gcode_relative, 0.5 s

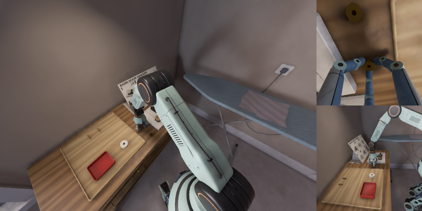R 506 117 26, 0 0 -100, 34 94 0, 23, tips 0 -20 146, 17 10 146, -18 10 146. Base. Camera 43 177 790, 60 -27 -75, -42 -91 0

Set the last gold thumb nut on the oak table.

G91 G1 X0.6 Y0.1 Z-3.9 A0.0 B0.0 C0.0 S8.4
